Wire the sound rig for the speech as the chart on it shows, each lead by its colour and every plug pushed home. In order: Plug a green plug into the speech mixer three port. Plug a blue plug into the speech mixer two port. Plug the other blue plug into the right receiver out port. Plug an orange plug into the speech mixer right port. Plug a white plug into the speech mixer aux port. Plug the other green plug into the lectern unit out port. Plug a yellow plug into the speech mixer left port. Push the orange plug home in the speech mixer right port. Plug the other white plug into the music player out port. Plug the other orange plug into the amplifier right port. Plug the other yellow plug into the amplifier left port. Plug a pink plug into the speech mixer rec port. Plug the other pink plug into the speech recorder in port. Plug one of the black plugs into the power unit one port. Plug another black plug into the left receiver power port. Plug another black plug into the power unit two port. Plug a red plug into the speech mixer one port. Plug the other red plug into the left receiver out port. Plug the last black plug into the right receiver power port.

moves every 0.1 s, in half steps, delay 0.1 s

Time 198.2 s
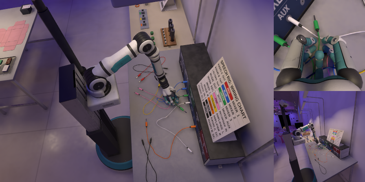C557 R532838430539574446417554514024t500475647i523492647m508511645r512483593l486495645e484693452

Rm493490492l512504492
Rm493491493l510504493
hold
Rl510505493
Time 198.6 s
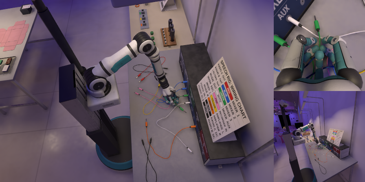C557 R532838430539574446417554513019t500475647i523492647m506505641r512483593l493496641e484693452

Rm492492493
hold
hold
hold
R499484498
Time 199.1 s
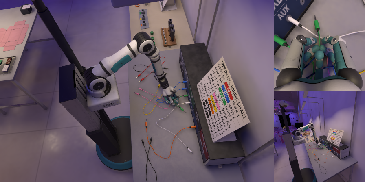C557 R532838430539574446417554513019t500475647i523492647m506504641r512483593l494496641e484693452

R500468496
R498448496
R496434495
R493428499
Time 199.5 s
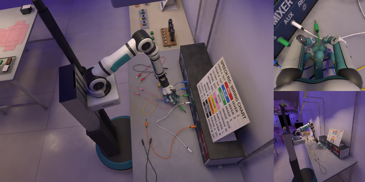C557 R532831430539574446417554513019t500475647i523492647m506504641r512483593l494496641e482687451

R486432502
R473440509
R460450519
R446468527
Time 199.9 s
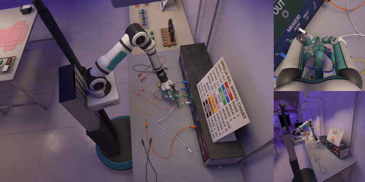C557 R528815432539574446417554513019t500475647i523492647m506504641r512483593l494496641e473671450

R438484528
R445494523
R459496517
R477498507
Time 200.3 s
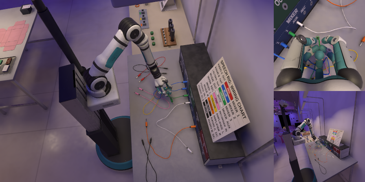C557 R516812438540574446417554513019t500475647i523492647m506504641r512483593l494496641e467668456

hold
hold
hold
hold
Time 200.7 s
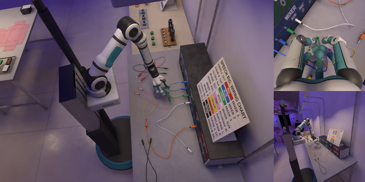C557 R514812439539574446417554513019t500475647i523492647m506504641r512483593l494496641e466668456

hold
hold
hold
hold
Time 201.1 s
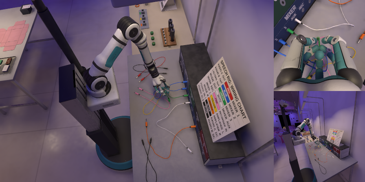C557 R514812439539574446417554513019t500475647i523492647m506504641r512483593l494496641e466668456

hold
hold
hold
hold
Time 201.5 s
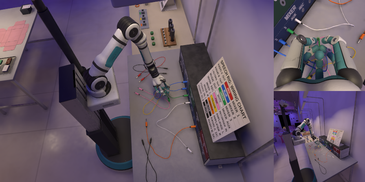C557 R514812439539574446417554513019t500475647i523492647m506504641r512483593l494496641e466668456

hold
hold
hold
hold
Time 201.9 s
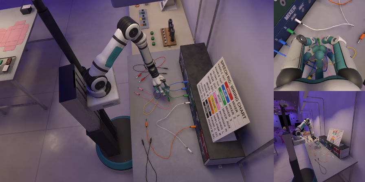C557 R514812439539574446417554513019t500475647i523492647m506504641r512483593l494496641e466668456

R493496483500502500500
R487496469500504500500
R480494452500512500500
R477492440500522500500
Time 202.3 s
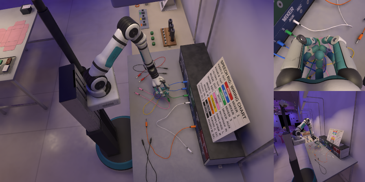C557 R512812435538574445417554516019t500475647i523492647m505504641r512483593l494496641e467667454

R475492435500528500500
R473496435500528500500
R472504434500528500500
R477510434500526500500
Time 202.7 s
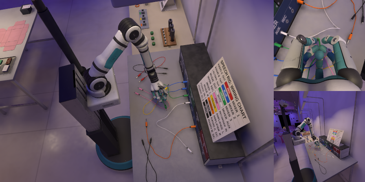C557 R507811420526574438422554532019t500475647i523492647m506504641r512483593l494496641e470666447

R481514445500518500500
R484518461500510500500
R487524484
R492530506
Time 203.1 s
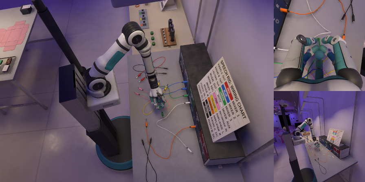C557 R503814411518575436426553541019t500475647i523492647m506504641r512483593l494496641e474668443

R492536523
R491540536
R485544543
R485546547
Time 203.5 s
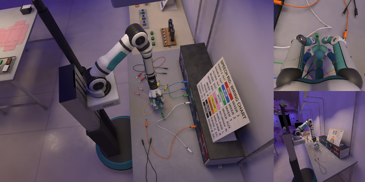C557 R501824417518574436426554541019t500475647i523492647m506504641r512483593l494496641e477678452

R486546545
R487544540
R488538533
R491530525
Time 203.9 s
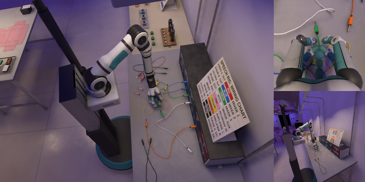C557 R498833426518574435426554541019t500475647i523492647m506504641r512483593l494496641e476686459

R494520518
R498512510
hold
R497500499
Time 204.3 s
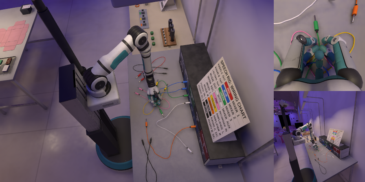C557 R497838430518574436426554541019t500475647i523492647m506504641r512483593l494496641e476691464

hold
hold
Rm502507504l491499505
Rm502507502l492500502
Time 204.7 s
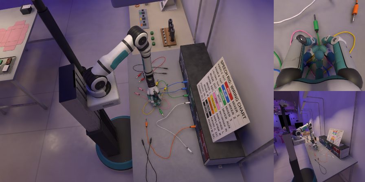C557 R497838430518574436426554541019t500475647i523492647m506504641r512483593l494496641e476691464

Rm502507501
Rm503505500l494499500
Rm505506502l492498502
Rm505507502l491497502
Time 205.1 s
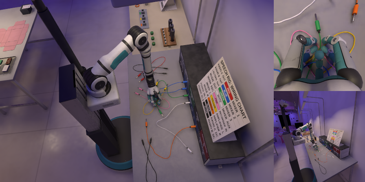C557 R497838430518574436426554541024t500475647i523492647m508511643r512483593l486495643e476691464

Rm506508502l491497502
Rm505508502l491497502
Rm505507502
hold
